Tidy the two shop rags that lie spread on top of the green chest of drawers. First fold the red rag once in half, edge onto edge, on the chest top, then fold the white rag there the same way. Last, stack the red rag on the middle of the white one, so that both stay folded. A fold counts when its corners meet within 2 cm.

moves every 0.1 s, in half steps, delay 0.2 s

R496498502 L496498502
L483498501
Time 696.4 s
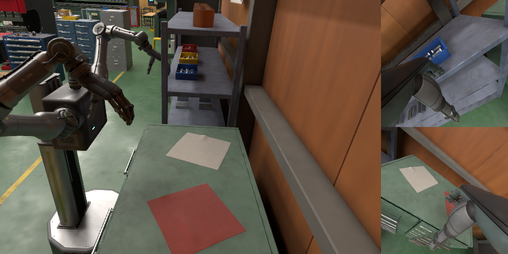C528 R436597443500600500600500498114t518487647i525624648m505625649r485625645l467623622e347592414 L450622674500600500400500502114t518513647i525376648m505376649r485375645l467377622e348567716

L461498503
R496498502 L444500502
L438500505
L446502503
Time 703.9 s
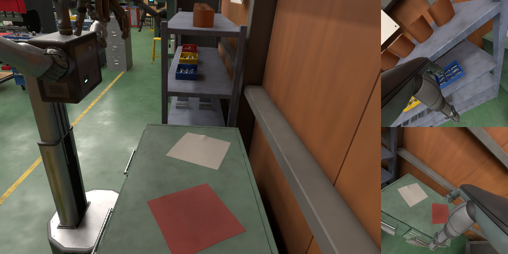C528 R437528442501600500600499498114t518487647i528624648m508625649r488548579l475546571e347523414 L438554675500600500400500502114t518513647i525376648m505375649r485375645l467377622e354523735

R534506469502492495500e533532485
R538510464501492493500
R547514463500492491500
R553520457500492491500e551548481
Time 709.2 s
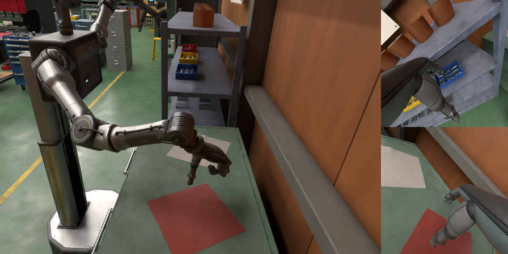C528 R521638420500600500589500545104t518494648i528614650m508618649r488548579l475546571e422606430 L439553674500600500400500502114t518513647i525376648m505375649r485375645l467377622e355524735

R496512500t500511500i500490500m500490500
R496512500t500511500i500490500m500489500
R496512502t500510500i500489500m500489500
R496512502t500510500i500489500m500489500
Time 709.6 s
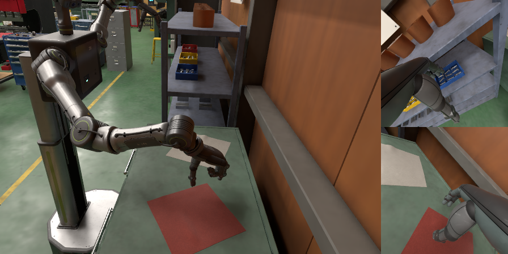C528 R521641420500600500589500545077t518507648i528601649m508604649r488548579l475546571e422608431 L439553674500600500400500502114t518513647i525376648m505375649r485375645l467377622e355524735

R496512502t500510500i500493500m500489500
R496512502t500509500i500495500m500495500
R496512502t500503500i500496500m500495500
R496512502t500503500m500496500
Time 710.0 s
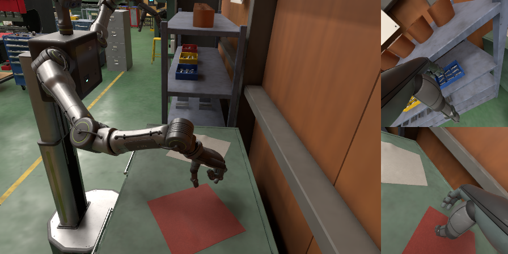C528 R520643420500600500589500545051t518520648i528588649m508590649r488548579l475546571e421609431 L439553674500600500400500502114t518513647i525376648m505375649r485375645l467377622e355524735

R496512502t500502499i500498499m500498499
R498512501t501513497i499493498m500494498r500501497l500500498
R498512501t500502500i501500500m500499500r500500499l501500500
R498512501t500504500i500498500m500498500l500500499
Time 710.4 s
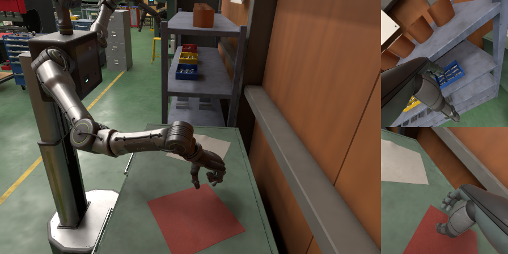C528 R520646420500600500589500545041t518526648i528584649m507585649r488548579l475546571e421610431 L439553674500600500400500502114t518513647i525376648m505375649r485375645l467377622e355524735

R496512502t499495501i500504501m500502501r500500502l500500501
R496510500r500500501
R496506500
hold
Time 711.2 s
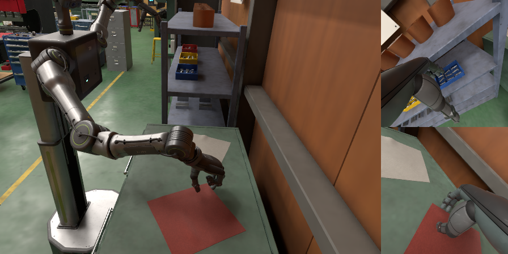C528 R520649420500600500589500545039t518528648i528584649m507584649r488548579l474547571e421612432 L439553674500600500400500502114t518513647i525376648m505375649r485375645l467377622e355524735

R496498502
R496500502
R496504500
R497506499
R498508501
R498506501
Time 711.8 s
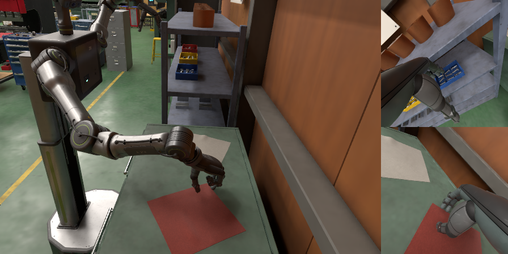C528 R520650420500600500589500545039t518528648i528584649m507584649r488548579l474547571e421612432 L439553674500600500400500502114t518513647i525376648m505375649r485375645l467377622e355524735

R496506502
R496506502
R496506502
R498506501
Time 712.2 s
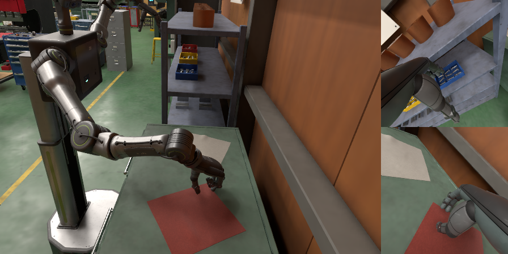C528 R520651420500600500589500545039t518527648i528584649m507584649r488548579l474547571e421612432 L439553674500600500400500502114t518513647i525376648m505375649r485375645l467377622e355524735

R498506501
R498506501
R496506502
R496508502
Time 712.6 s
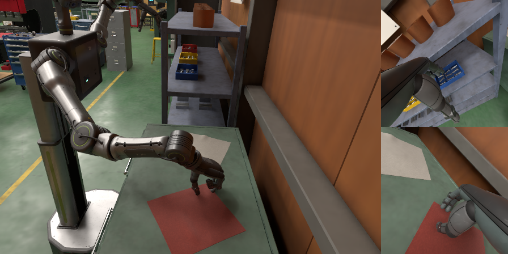C528 R520653420500600500589500545039t518527648i528584649m507584649r488548579l474547571e421613432 L439553674500600500400500502114t518513647i525376648m505375649r485375645l467377622e355524735

R498498501i501500500
hold
hold
hold
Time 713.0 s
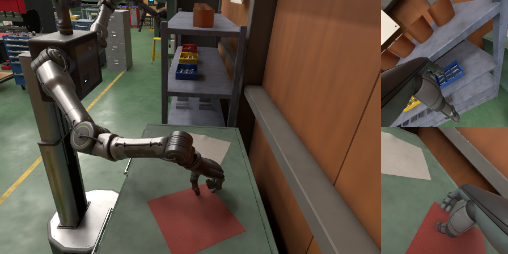C528 R520653420501600500589499545038t518527648i528584649m507583649r488548579l474547571e421613432 L439553674500600500400500502114t518513647i525376648m505375649r485375645l467377622e355524735

R496498500
Rm500501501
hold
R496500502
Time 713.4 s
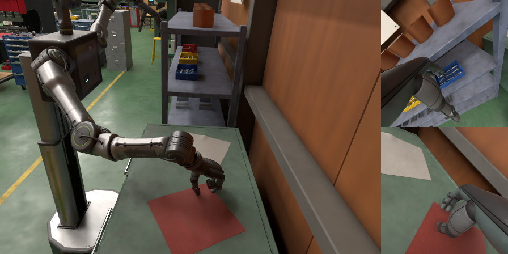C528 R521653420500600500589500545038t518527648i529583649m507583649r488548579l474547571e421613432 L439554674500600500400500502114t518513647i525376648m505375649r485375645l467377622e355524735

R496504502
R496506502
hold
R496508500
Ri499500500
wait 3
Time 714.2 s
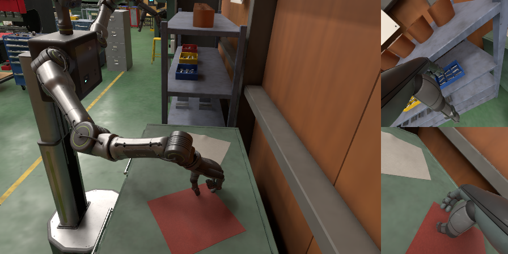C528 R520653420501600500589499545038t518527648i528583649m507584649r488548579l474547571e420614432 L439554674500600500400500502114t518513647i525376648m505375649r485375645l467377622e355523735

Rt500500501i500501501
R497508499500500500500
R497510499m500502501
Ri501501500m500502500
R497510499t501500500
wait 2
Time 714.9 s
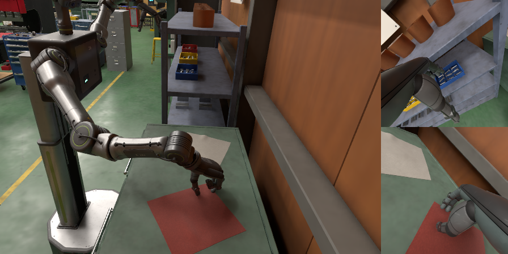C528 R520653420501600500589499545039t518528648i528584649m507585649r488548579l474547571e420614432 L438554675500600500400500502114t518513647i525376648m505375649r485375645l467377622e355523735

hold
Rm501500500
R498508501502504499500i500501500
R499508503502508499500
R503508505502514499500
R503506507500518500500m499499500
R507506510500522500500
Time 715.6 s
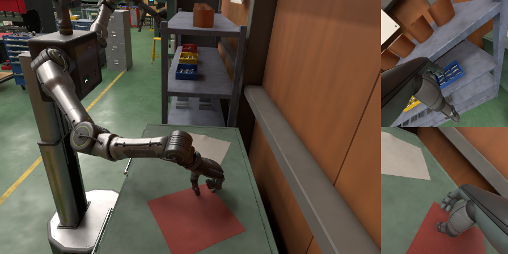C528 R521653420501600500590499543039t517527648i528584649m508585649r488548579l474547571e420614432 L439554675500600500400500502114t518513647i525376648m505375649r485375645l467377622e355523735

R508506512500524500500
R510508511502524499500
R510506511502524499500
R509506509502524499500
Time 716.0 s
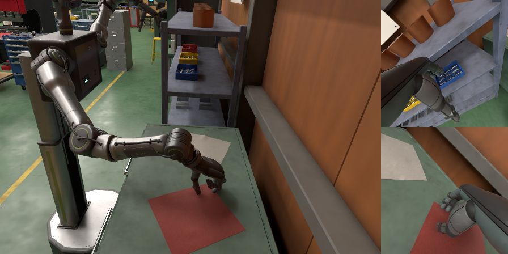C528 R522653421501600500595499533039t517527648i528584649m507584649r488548579l474547571e419616432 L439554674500600500400500502114t518513647i525376648m505375649r485375645l467377622e355524735

R507508510500526500500t502502499
R507508510500526500500
R507508510500526500500t503501500m500501501
R507506510500524500500i500502501
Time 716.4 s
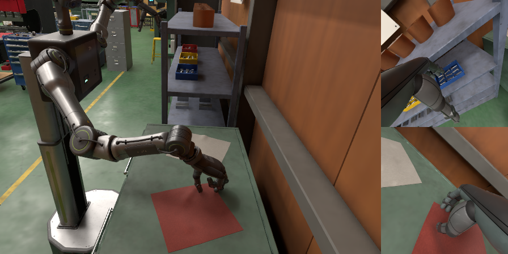C528 R524653423501600500598499519039t517527648i528584649m507583649r488548579l474547571e419618434 L439554674500600500400500502114t518513647i525376648m505375649r485375645l467377622e355523735

R509506509500522500500
R505508506500516500500
R504508505500512500500t500499500
R501508502500508500500
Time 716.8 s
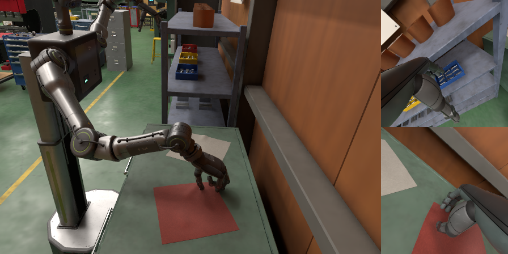C528 R525653424501600500600499505037t519528648i528583649m507583649r488548579l474547571e418621435 L438554675500600500400500502114t518513647i525376648m505375649r485375645l467377622e354523735

Ri500502500
Rm500502500
hold
Ri500502500
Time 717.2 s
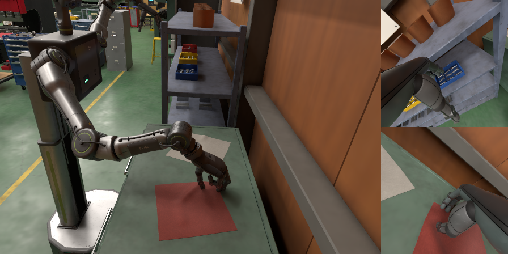C528 R526653425502600500600498499038t518527648i528583649m507583649r488548579l474547571e419622436 L439554675500600500400500502114t518513647i525376648m505375649r485375645l467377622e354523735

Rt500500501
R495508504
R492508511
R485510520
R480510529i500500501
R478510533t503498500i500499500
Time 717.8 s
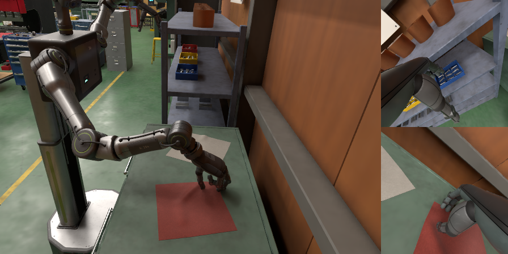C528 R526653425501600500600499499039t517529648i528585649m507585649r488548579l474547571e419622436 L439554675500600500400500502114t518513647i525376648m505375649r485375645l467377622e354523735

R480510532t503497500
R484510523t503497500m500499500
R489510514t503496500i501499500
Rt503496501
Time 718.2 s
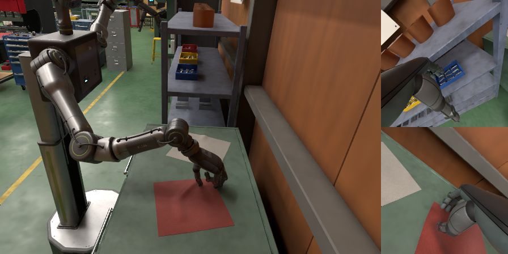C528 R523653430502600499600498499037t517530648i528585649m507585649r488548579l474547571e416625436 L439553674500600500400500502114t518513647i525376648m505375649r485375645l467377622e355523735

Rt503496501
hold
hold
Rt501500501i500497500m500497500
Rt500503500i500495500m500495500
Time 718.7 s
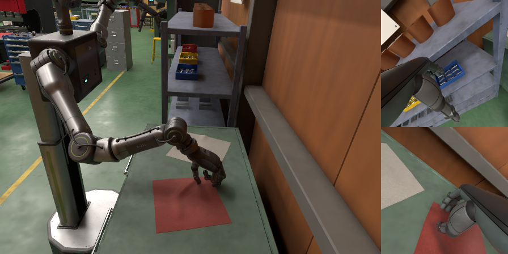C528 R522653432502600500600498499038t518528648i529584649m507584649r488548579l474547571e415626436 L439554675500600500400500502114t518513647i525376648m505375649r485375645l467377622e355524735

Rt500504500
Rt500504500i500495500m500495500
Rt501504500i500495500m500495500
Rt501505500i500495500m500495500
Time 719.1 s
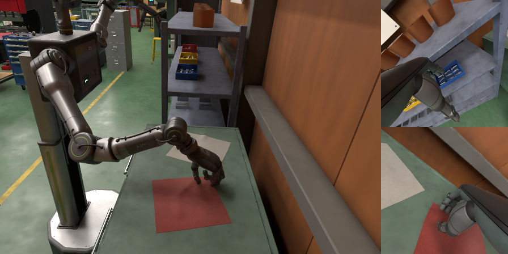C528 R522653432501600500600499499032t517530648i529579649m507579649r488548579l474547571e415626436 L438554675500600500400500502114t518513647i525376648m505375649r485375645l467377622e355524735

Rt501505500i500495500m500495500
Rt501505500i500495500m500495500
Rt500506500i500495500m500495500
Rt500506500i500495500m500495500
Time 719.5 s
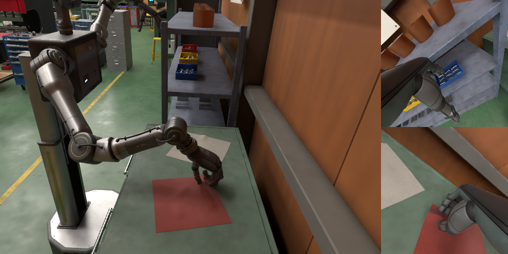C528 R522653432501600500600499499022t517533648i529573649m507573649r488548579l474547571e415626436 L438554675500600500400500502114t518513647i525376648m505375649r485375645l467377622e355524735

Rt500507500i500495500m500495500
Rt501507499i500495500m500495500
Rt501508499i500495500m500495500
Rt501508499i499495500m500495500
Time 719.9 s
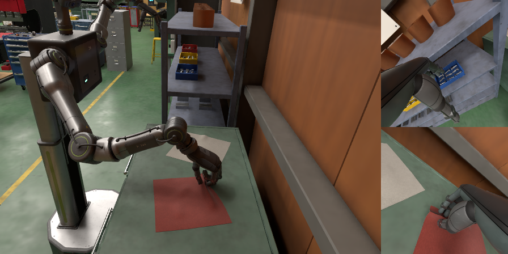C528 R522653432501600500600499499012t517537649i529566649m507566649r488548579l474547571e415626436 L438554675500600500400500502114t518513647i525376648m505375649r485375645l467377622e355523735

R497508499i500495500m500495500
Rt500505500i500495500m500495500
R496510500t500506500m500496500
Rt500505499i499498499m500498499
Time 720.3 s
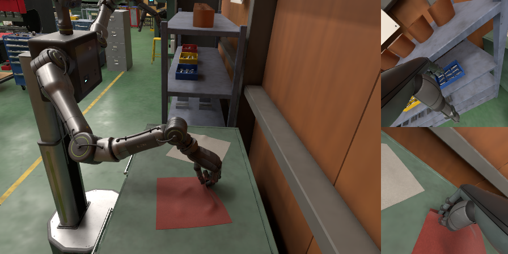C528 R522653432501600500600499499000t518543648i528560649m507561649r488548579l474547571e415626436 L439554675500600500400500502114t518513647i525376648m505375649r485375645l467377622e355523735

Rt501510497i498495498m500495498r500500498l501500498
Rt501514496i498494498m499493497r500500496l501501497
hold
Rr500500496l501501497
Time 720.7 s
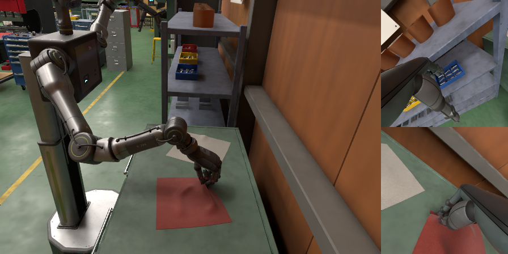C528 R522653432502600500600498499000t517543649i528558649m508560650r488548577l475547570e415626436 L439554675500600500400500502114t518513647i525376648m505375649r485375645l467377622e354523735

Rr500500497l501501497
Rr500500497
Rt502513496r500501497l500500497
Rr500501497l500500497
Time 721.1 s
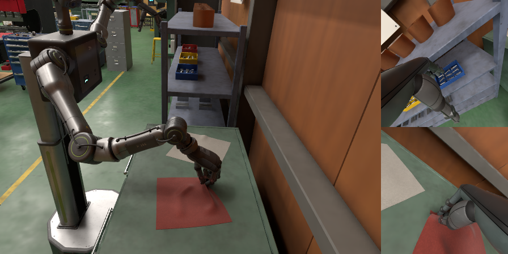C528 R522653432502600500600498499000t517544649i529558649m507559650r488548573l475548566e415626436 L438554675500600500400500502114t518513647i525376648m505375649r485375645l467377622e354523735

Rr500501497
Rr499501497l500501497
hold
Rr499501498
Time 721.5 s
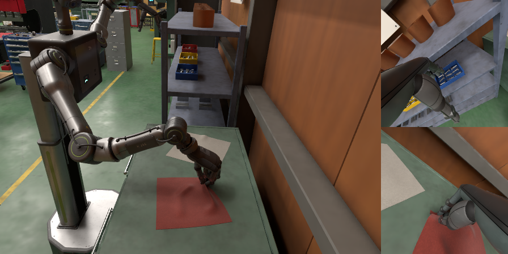C528 R522653432502600500600498499000t517544649i528558649m507559650r489549569l475548563e415626436 L439554675500600500400500502114t518513647i525376648m505375649r485375645l467377622e354523735

Rr500502499l500501499
Rr500502499
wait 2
R496498497501496497500t502516495i498493497m500492496l500500501
R491492495502490495500t503523492i497490496m499489495r500500501
R482478495502484486500t503527489i496488495m499487493
R471460494502484477500t503527489i495488495r499500500
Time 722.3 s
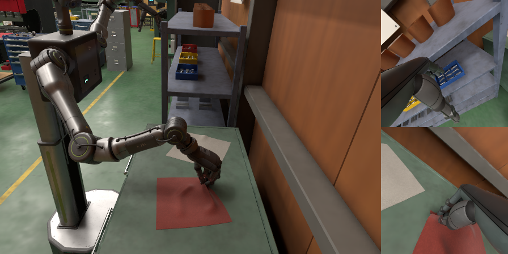C528 R522653432502600500600498500000t517544649i529558649m507559650r488551567l474550560e415626436 L439554675500600500400500502114t518513647i525376648m505375649r485375645l467377622e354523735

R455450493502490471500t503528489r500500499
R442448494504500465500l501500499
R432456497504506465500
R428466496504510465500
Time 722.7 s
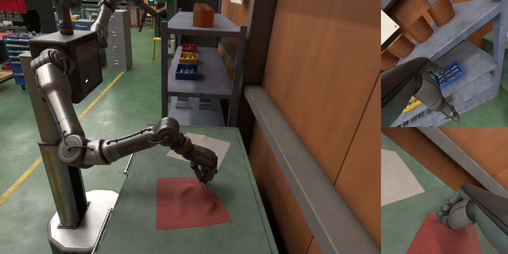C528 R519648431512599501599488508000t518544649i528558649m510558650r488551567l473550561e406625429 L439553674500600500400500502114t518513647i525376648m505375649r485375645l467377622e355524735

R426478497503510468500
R424488498503510470500
R424498498502510472500
R427506499502508475500
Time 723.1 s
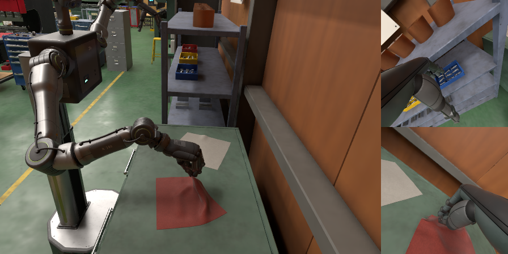C528 R509642430532595500595468503000t518544649i527558649m510558649r488551567l474550560e386624418 L439553674500600500400500502114t518513647i525376648m505375649r485375645l467377622e355524735

R438508500501506479500
R452506501501504484500
R470504503
R486500502500502496500
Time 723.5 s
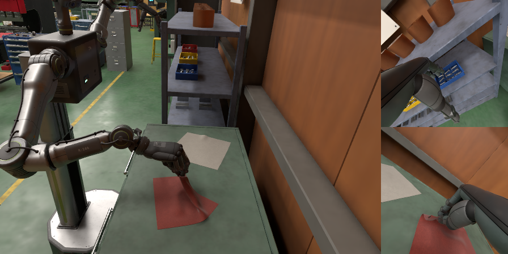C528 R498642430546589499589454498000t518544649i527558649m509558649r488551567l474550560e367621412 L439553674500600500400500502114t518513647i525376648m505375649r485375645l467377622e354523735

hold
R498498501
hold
hold
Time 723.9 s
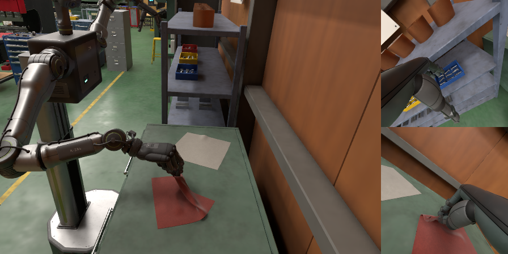C528 R494642430549587498587451497000t518545649i527558649m509558649r488551567l474550560e362620411 L439554674500600500400500502114t518513647i525376648m505375649r485375645l467377622e354523735

hold
hold
hold
R498498501
hold
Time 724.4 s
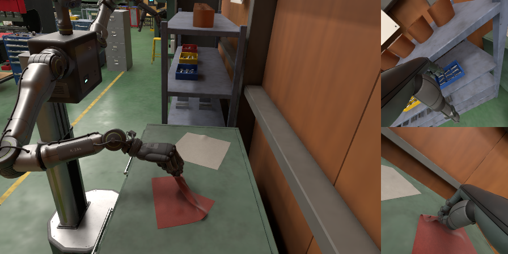C528 R494643430549587498587451496000t518545649i527558649m509558649r488551567l474550560e362620411 L439554674500600500400500502114t518513647i525376648m505375649r485375645l467377622e354523735

hold
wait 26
R487504501499496498500
R477510502500492496500
R463520502500486491500
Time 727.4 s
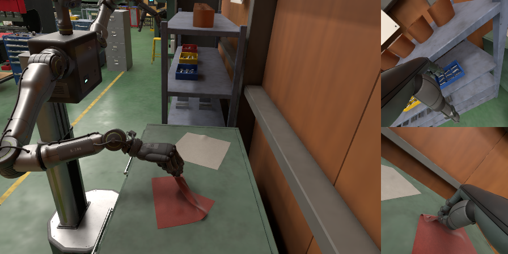C528 R494643430549587498587451497000t518545649i527558649m509558649r488551567l474550560e362620411 L439554674500600500400500502114t518513647i525376648m505375649r485375645l467377622e355523735

R455526503502482490500
R451530503501480488500
R453528502499480489500
R461522503500484491500
